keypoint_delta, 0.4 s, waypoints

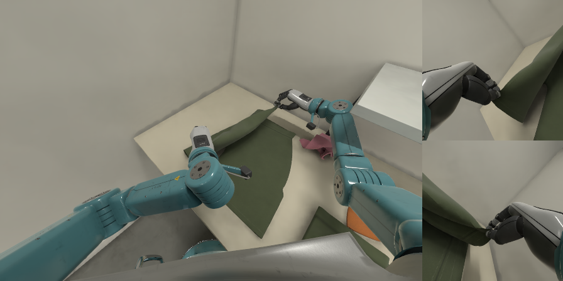R 306 443 550, -38 79 49, -49 -62 62, 0, tips 15 45 122, 21 56 126, 3 51 124. L -30 385 281, -10 91 41, 22 42 -88, 0, tips 16 -41 123, 21 -52 125, 7 -50 124. Base. Head -8 52. Camera 556, 0 79 62, 100 0 0

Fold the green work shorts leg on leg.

R499500501500501500500501500t504532482i498474487m502490495 L499501501501499500501499500t504466481i498526486m498509495 B455465500
